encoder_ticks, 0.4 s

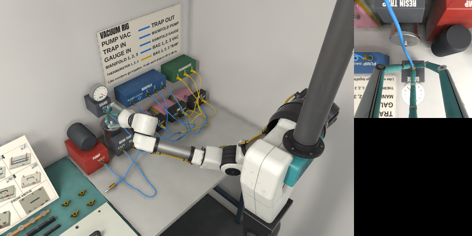R joints 27 -2 -34 80 -34 -51 -10, 801 -37 224, 93 -6 -37, 24 85 47, 9, tips 0 -11 197, 9 6 198, -9 5 197. Torso joints 532. Base. Camera -149 555 1101, 51 -57 -64, -74 -67 0
2357,2026,1664,2958,1664,1464,1936,9,0,-11,197,9,6,198,-9,5,197,532,0,0,2048

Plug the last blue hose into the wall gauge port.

2373,2023,1667,2928,1669,1475,1941,30,0,12,187,-23,-15,180,22,-12,180,532,0,0,2048
